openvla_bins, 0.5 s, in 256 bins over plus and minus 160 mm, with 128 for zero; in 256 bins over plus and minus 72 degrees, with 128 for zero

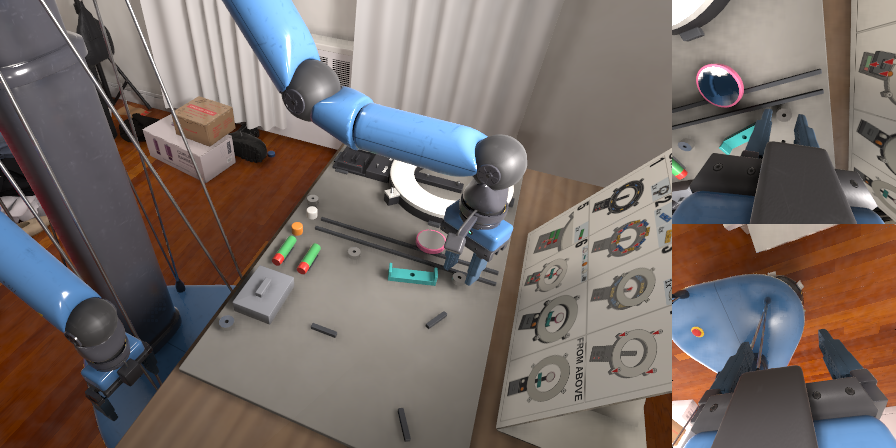R -392 317 872, -3 73 69, -47 60 -65, 94. L 217 76 781, -3 72 69, 66 53 -53, 34. Base. Camera 1393, 3 -73 -69

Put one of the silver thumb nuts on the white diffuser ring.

128 128 128 128 128 128 255 127 137 135 128 117 117 93 128 128 128
